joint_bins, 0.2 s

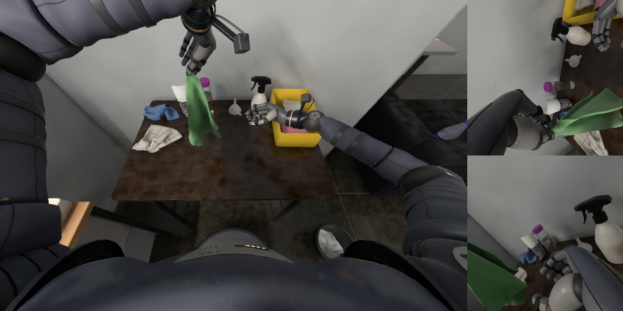R joints 50 47 -66 92 133 -25 6, 567 -65 870, -20 93 -30, 98 21 -1, 34, tips 15 23 124, 21 72 125, 4 71 125, -13 72 122, -28 73 110. L joints 107 24 -85 98 68 -103 32, 555 116 1063, 3 57 -82, -91 35 21, 0, tips 14 -38 126, 21 -53 126, 4 -51 127, -13 -47 122, -28 -49 109. Torso joints 603. Base. Head 0 57. Camera 120 0 1300, 54 0 -84, 0 -100 0

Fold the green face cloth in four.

129 127 127 128 127 129 129 90 128 128 128 128 128 128 128 128 128 128 128 128 128 128 128 139 122 112 119 139 127 149 0 128 128 128 128 128 128 128 128 128 128 128 128 128 128 128 128 128 128 128 128 128
